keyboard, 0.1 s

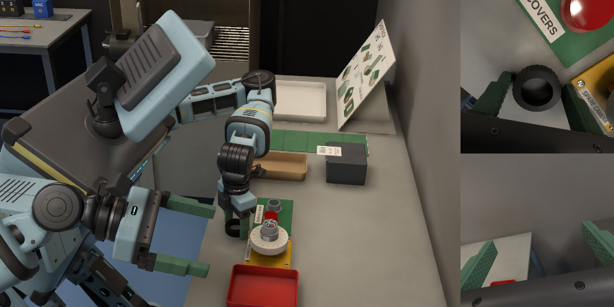R -43 517 606, 97 26 -3, -5 6 -100, 110. L 9 884 1081, -1 100 0, 50 0 -86, 66. Camera 896, 0 52 85, 100 1 0

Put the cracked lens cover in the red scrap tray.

L> r7 e1
